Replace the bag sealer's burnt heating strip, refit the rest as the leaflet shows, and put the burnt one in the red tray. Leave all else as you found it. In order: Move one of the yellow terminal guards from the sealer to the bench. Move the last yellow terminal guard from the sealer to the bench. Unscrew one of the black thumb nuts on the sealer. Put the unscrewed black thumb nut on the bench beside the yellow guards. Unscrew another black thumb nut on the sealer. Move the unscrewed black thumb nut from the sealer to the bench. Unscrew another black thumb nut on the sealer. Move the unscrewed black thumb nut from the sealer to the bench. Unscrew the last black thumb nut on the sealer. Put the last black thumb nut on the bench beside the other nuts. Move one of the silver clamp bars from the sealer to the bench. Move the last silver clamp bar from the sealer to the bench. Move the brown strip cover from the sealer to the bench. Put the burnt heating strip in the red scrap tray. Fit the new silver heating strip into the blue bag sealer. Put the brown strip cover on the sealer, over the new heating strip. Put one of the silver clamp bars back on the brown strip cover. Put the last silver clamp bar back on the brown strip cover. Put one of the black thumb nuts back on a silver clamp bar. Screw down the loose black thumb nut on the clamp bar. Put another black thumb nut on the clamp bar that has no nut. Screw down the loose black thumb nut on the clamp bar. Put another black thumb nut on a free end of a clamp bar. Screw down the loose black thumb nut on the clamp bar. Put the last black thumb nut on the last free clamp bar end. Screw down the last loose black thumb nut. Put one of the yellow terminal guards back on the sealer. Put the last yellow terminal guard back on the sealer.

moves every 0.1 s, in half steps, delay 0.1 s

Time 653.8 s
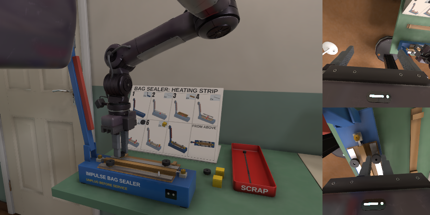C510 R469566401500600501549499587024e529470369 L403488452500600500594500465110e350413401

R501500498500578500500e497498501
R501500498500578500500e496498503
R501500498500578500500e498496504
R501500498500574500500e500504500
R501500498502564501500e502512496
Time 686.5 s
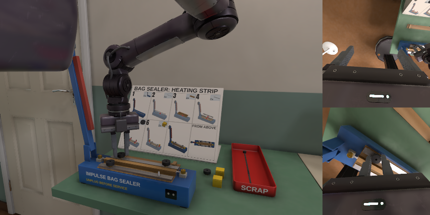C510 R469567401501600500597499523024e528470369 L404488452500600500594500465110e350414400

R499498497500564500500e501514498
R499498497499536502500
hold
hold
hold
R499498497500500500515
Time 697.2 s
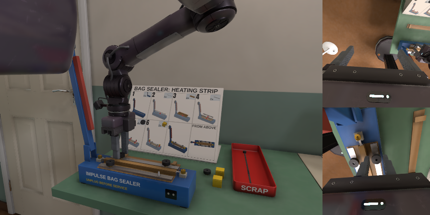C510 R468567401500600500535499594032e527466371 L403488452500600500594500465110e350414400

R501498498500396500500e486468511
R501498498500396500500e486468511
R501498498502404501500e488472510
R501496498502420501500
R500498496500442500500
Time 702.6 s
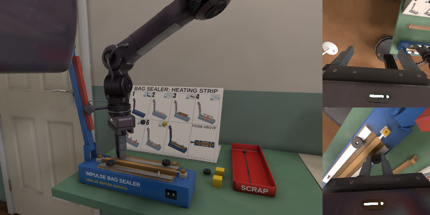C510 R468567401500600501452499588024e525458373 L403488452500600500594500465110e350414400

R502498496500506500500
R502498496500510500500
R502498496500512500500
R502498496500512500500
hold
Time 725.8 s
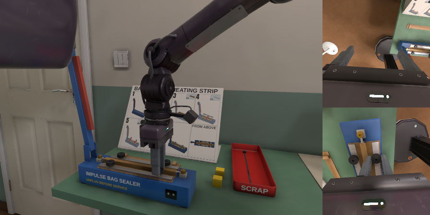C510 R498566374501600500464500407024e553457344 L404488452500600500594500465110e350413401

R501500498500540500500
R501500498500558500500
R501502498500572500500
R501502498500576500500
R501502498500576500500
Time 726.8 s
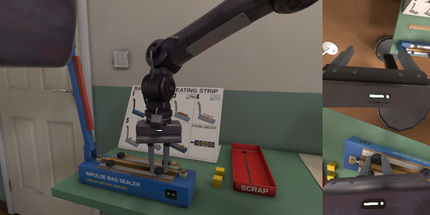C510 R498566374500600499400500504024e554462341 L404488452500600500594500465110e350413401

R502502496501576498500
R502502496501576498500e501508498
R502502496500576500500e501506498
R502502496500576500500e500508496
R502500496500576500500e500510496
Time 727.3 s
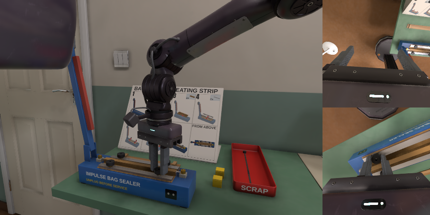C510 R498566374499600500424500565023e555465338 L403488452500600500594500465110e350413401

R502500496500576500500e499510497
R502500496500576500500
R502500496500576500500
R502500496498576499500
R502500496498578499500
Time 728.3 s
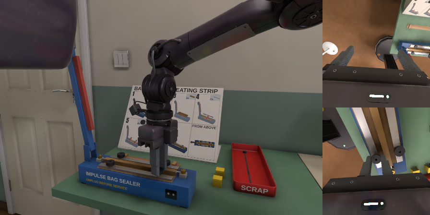C510 R498566374500600501564500577023e556470335 L404489452500600500594500465110e350413401

R500500496500576500500e498508499
R500500496500576500500e496510498
R500500496500576500500e496508498
R499500497499574502500
R499500497499562502500
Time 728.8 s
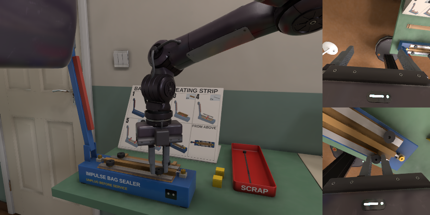C510 R498566373500600501599500514023e555473334 L404488452500600500594500465110e350413401

R500500496500548500500
R500500496500526500500
R500500496500508500500
hold
hold
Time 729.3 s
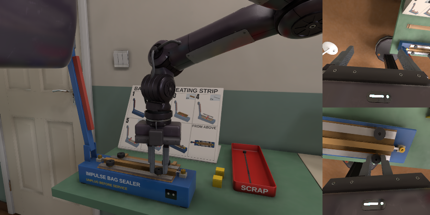C510 R498566373500600501599500484023e555474333 L404488452500600500594500465110e350413401

R500496496
R500494496
hold
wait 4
R499498497500500500500
hold
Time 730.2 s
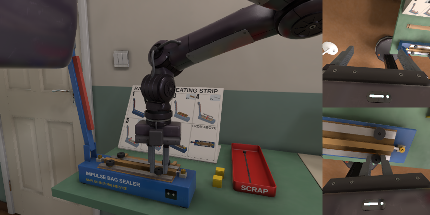C510 R498566373500600501599500484023e555474333 L404488452500600500594500465110e349413400

hold
hold
R501498498500500500500
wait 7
R501498498500500500514
R501498498500500500509
hold
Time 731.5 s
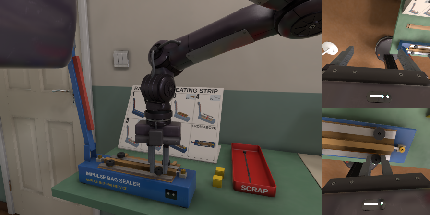C510 R498566373500600500599500483023e555474333 L404488452500600500594500465110e350413401

hold
R499500497500496500500
R497498496500474500500
R497494496500448500500
R499494497500424500500
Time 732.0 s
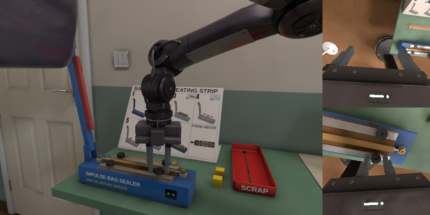C510 R498566373500600500600500498032e555474333 L404488452500600500594500465110e350413401

R499498497500406500500
R499498497500400500500e500486509
R499498497500398500500e499484511
R499500497500398500500e499488511
R498500499500398500500e499490511
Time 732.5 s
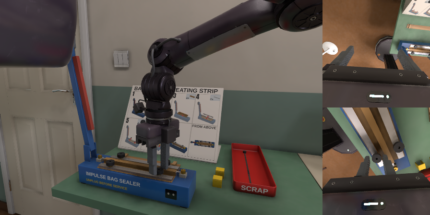C510 R498566373500600500563500578032e555471335 L404488452500600500594500465110e350413401

R500498500500398500500e497490510
R499498497500398500500e498488508
R499498497500398500500e500488509
R501500498500398500500e499490511
R500498500500398500500e499488511
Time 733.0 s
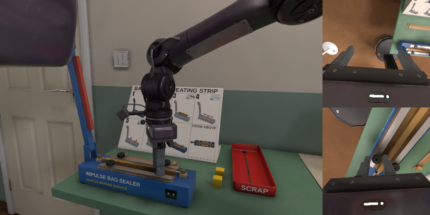C510 R498566373500600500479500598032e555468337 L404488452500600500594500465110e350413401

R499498497500398500500e497488510
R499500497500396500500e499486511
R499500497502396501500
R501498498502398501500
R501498498500398500500
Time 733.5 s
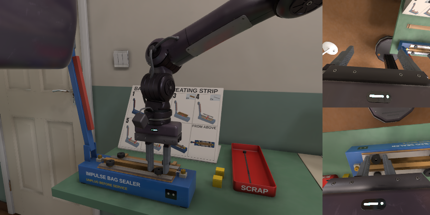C510 R498566373500600500403500526032e555465339 L404488452500600500594500465110e350413401

R500498500500398500500e496484513
R500498500500398500500e496482513
R498498499500398500500e496482513
R499500497500398500500
R499500497500398500500
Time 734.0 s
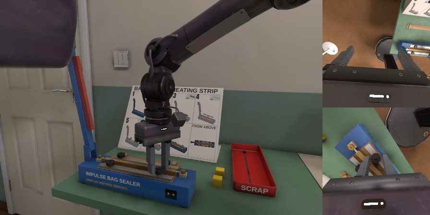C510 R498566374500600500425500433032e554460342 L404488452500600500594500465110e350413401

R498500499500398500500
R501500498500398500500
R501498498500400500500e494480513
R501498498500414500500e494480513
R501498498500432500500e496486509
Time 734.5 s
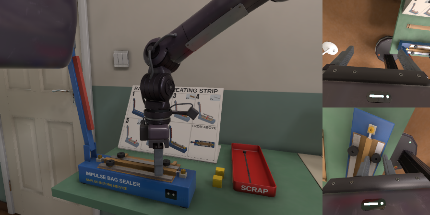C510 R498566373501600500512500401032e553456345 L404488452500600500594500465110e350413401

R499500497500460500500
hold
hold
hold
R501502498
R503504499500500500496
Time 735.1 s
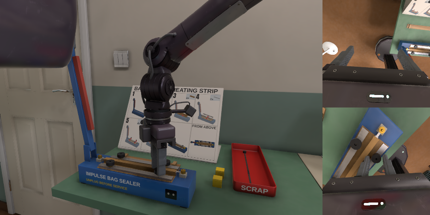C510 R498566373501600500536500407032e552454346 L404488452500600500594500465110e350413401

hold
hold
hold
R499500497500500500496
hold
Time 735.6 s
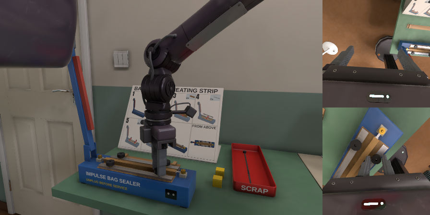C510 R498566374501600500536500407028e552455346 L404488452500600500594500465110e350413401

R501498498500500500496
R501498498
R501498498502500501496
hold
hold
R501498498500526500500
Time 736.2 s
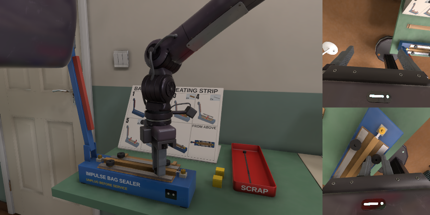C510 R498567373500600500536500407024e552455345 L404488452500600500594500465110e350413401

R501498498500556500500
R499498497500580500500
R499498497500594500500
R499498497500600500500
R499498497500602500500e503512495
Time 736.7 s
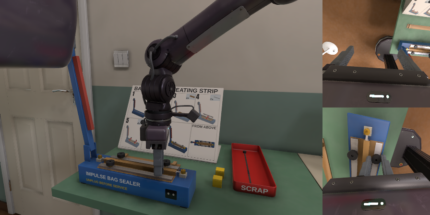C510 R498567374500600500489500401024e553458343 L404488452500600500594500465110e350413401

R499498497500602500500e502510496
R499498497500602500500e501514494
R499498497500604500500e502516492
R499498497500604500500e501514494
R499498497500602500500e501514494
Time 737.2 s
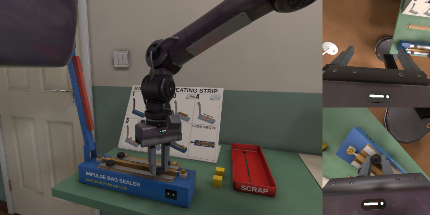C510 R498567374500600500407500463024e554462341 L404488452500600500594500465110e350413401

R499498497500602500500e501514494
R499498497500602500500e501514494
R499498497500602500500e501514494
R499498497500602500500e501514494
R499498497500602500500e501512494
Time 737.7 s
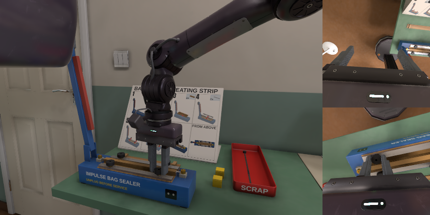C510 R498567374500600500413500549024e555466338 L404488452500600500594500465110e350413401

R499498497500602500500e501512494
R499498497500602500500e501512494
R499498497500604500500e501512494
R499498497500604500500e501512494
R499498497500602500500e500510496
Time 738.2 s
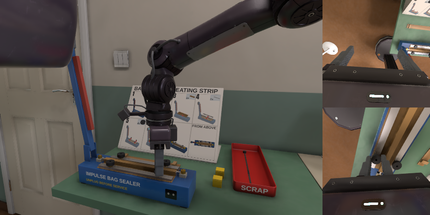C510 R498567374500600500493500600024e555470336 L404488452500600500594500465110e350413401

R499498497500602500500e500510496
R499498497500602500500e500510496
R499498497500602500500e500510496
R499496497500602500500
R499496497500600500500
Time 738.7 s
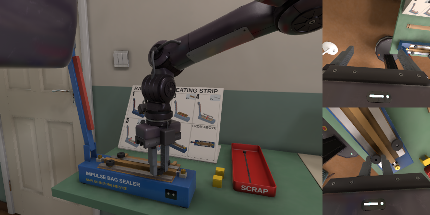C510 R498567374500600500585500552024e555473334 L404488452500600500594500465110e350413401

R499496497500586500500
R500496496500564500500
R500496496500536500500
hold
hold
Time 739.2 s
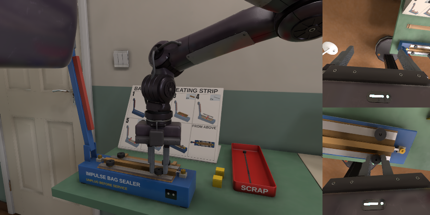C510 R498567374500600500599500487024e555475332 L404488452500600500594500465110e350413401

R500496496500500500514
R500496496500500500508
hold
hold
hold
hold
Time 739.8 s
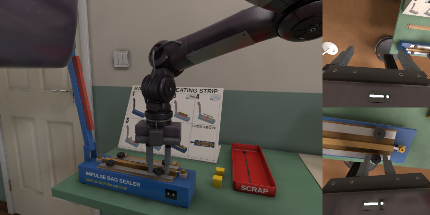C510 R498567373500600500599500484032e555475332 L404488452500600500594500465110e350413401

R500500500500494500500
R500500500500472500500
R500500500500446500500e499490511
R498500499500422500500e499486511
R498498499500406500500e500490509
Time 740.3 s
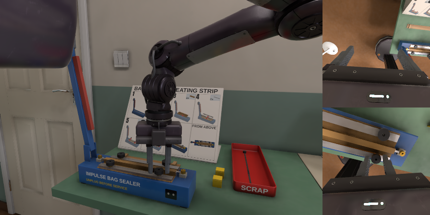C510 R498567373500600500600500506032e555474333 L404488452500600500594500465110e350413401

R499500497500400500500e500490509
R499500497500398500500e500490509
R499498497500398500500e500490509
R500498500502398501500e498490508
R501500498500398500500e500488509
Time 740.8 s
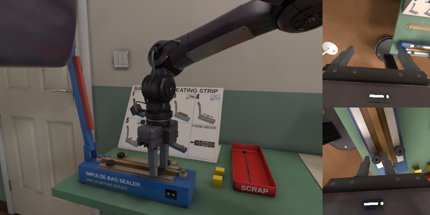C510 R498567374500600500553500585032e555471335 L404488452500600500594500465110e350413401

R501500498500398500500e499488511
R498498499500398500500e499490511
R498498499502396501500e497488510
R499498497502396501500
R499498497500398500500
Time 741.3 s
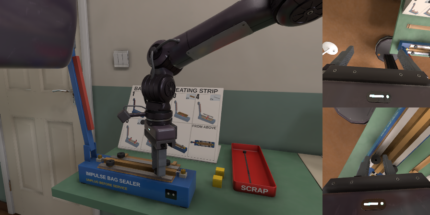C510 R498567374499600500458500591032e555468337 L404488452500600500594500465110e350413401

R499500497501398498500
R501500498500398500500
R501500498500398500500e496482513
R501500498500398500500
R498498499500398500500
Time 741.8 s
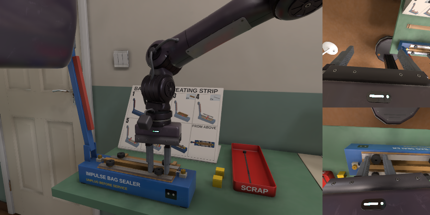C510 R498567374500600499401500514032e554464340 L404488452500600500594500465110e350413401

R499498497500398500500
R499498497502398501500
R499500497502398501500e495482511
R501500498500398500500e492480516
R500498500500396500500e493480514
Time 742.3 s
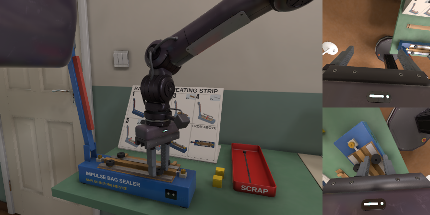C510 R498567374500600500426500432032e554460342 L404488452500600500594500465110e350413401

R498498499500398500500
R498498499500402500500
R499500497500416500500
R501500498500434500500
R501500498500464500500
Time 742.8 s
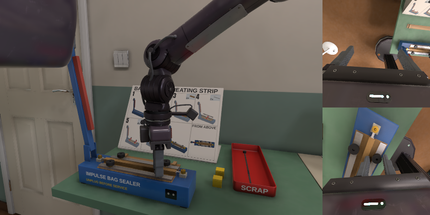C510 R498567374500600500521500402032e552456345 L404488452500600500594500465110e350413401

R501498498500490500500
R499498497
hold
R499498497500500500500
hold
R502498496
R502498496500500500496
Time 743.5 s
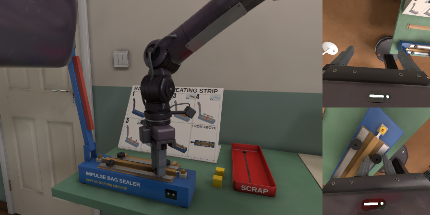C510 R498567374500600500536500407032e552455346 L404488452500600500594500465110e350413401

hold
hold
hold
hold
R501498498500500500496
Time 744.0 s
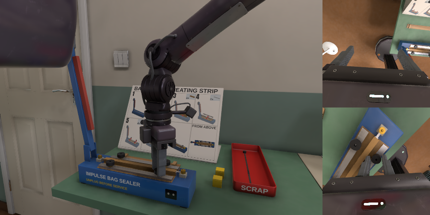C510 R498567373500600500536500407028e552455345 L404488452500600500594500465110e350413401

hold
R501498498500500500496
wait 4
R499498497500526500500
R499500497500556500500
R499500497500580500500
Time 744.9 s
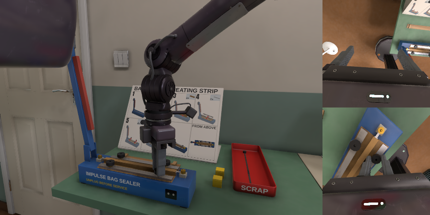C510 R498567373500600500529500404024e552456345 L404488452500600500594500465110e350413401

R499500497500594500500e503514495
R499498497500600500500e503512495
R499498497500602500500e504516491
R499498497500602500500e502516492
R499498497500602500500e501514494
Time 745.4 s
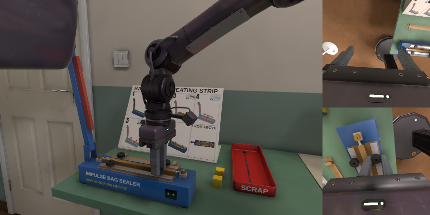C510 R498567374500600499452500412024e554460342 L404488452500600500594500465110e350413400

R499498497500604500500
R499498497500604500500
R499498497500602500500
R499498497500602500500
R499498497500602500500e499510497
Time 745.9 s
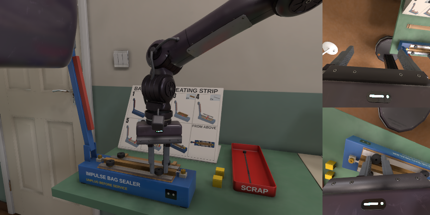C510 R498567374500600500400500502024e555464339 L404488452500600500594500465110e350413401

R499498497500602500500e498508499
R499498497500602500500e497512496
R497498496500602500500e497514496
R497498496500602500500e499512497
R497498496500604500500
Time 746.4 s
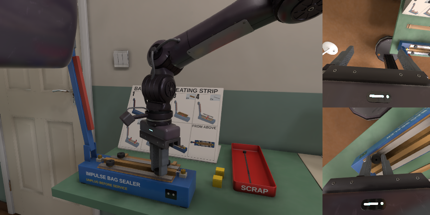C510 R498567374500600500447500585024e555467337 L404488452500600500594500465110e350413401

R496498498500602500500
R496498498500602500500
R498498499499602502500
R498498499499602502500e500508496
R499498497500602500500e499506497
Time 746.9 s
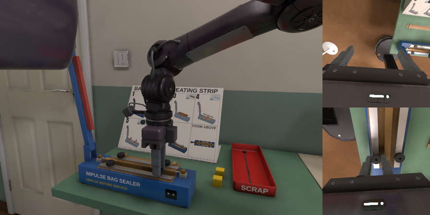C510 R498567374500600500542500591024e555472335 L404488452500600500594500465110e350413400

R499498497500602500506e497508496
R499498497500602500500e498510495
R499498497500600500500e497510496
R499498497500586500500e499510497
R499498497500566500500e498508499
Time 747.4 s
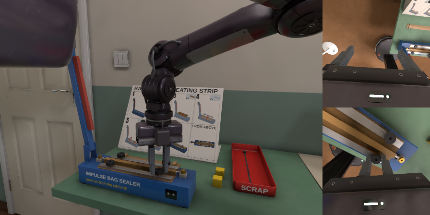C510 R498567374500600500597500525024e555474333 L404488452500600500594500465110e350413401

R499498497500536500500
hold
hold
R499498497500500500500
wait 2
R499498497500500500515
R499498497500500500508
hold
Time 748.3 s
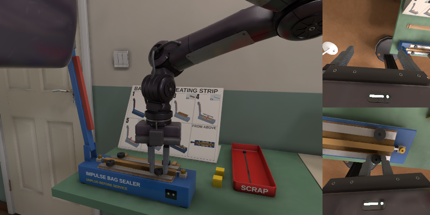C510 R498567374500600500599500485024e555475333 L404488452500600500594500465110e350413401

hold
hold
hold
R500500500500486500500
R501500498500460500500
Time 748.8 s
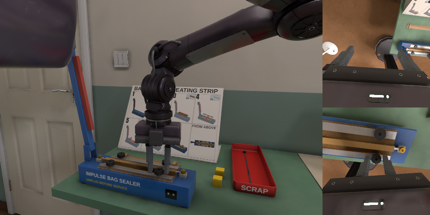C510 R498567373500600500599500485032e555475333 L404488452500600500594500465110e350413401

R499498497500434500500
R499498497500414500500
R498500499500402500500e502486510
R498500499502398501500e499484511
R501498498500398500500
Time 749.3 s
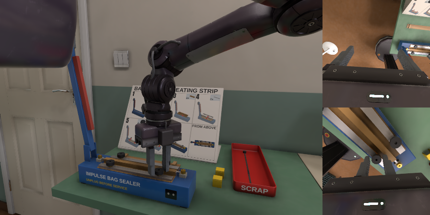C510 R498567374500600500582500558032e555473334 L404488452500600500594500465110e350413401

R501498498500398500500
R499498497500398500500
R499498497500398500500e499486511
R499500497500398500500e498484513
R501500498500398500500e499488511
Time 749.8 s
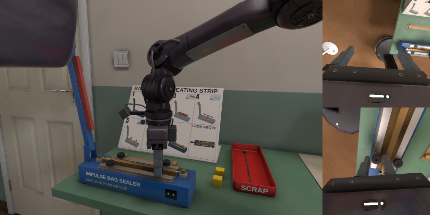C510 R498567374500600500497500600032e555470336 L404488452500600500594500465110e350413401

R501500498502398501500e498488508
R499498497502398501500
R498498499500398500500
R499500497500396500500
R501500498500398500500
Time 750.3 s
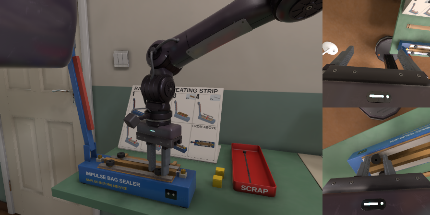C510 R498567374500600500415500552032e555466338 L404488452500600500594500465110e350413401

R501498498500398500500e496482513
R498498499502398501500e496480513
R499500497500398500500
R499498497500398500500
R501498498500398500500
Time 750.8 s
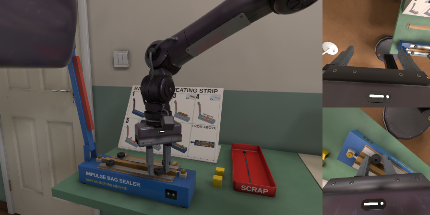C510 R498567374500600499406500466032e554462341 L404489452500600500594500465110e350413401

R501500498500398500500
R501500498500398500500e496480513
R499498497500398500500
R498498499500398500500
R499498497500406500500
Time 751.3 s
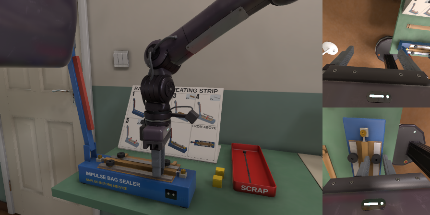C510 R498567374501600500486500401032e553458344 L404488452500600500594500465110e350413401

R501500498499424502500
R501500498500450500500
R501498498500478500500
R499498497
hold
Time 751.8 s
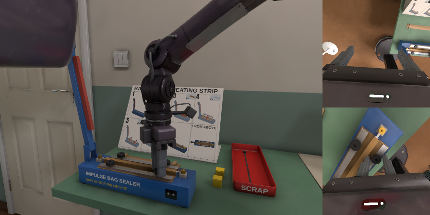C510 R498567374500600500536500407032e552455345 L404488452500600500594500465110e350413401

hold
R499500497500500500496
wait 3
R501498498500502500496
hold
R498498499500500500496
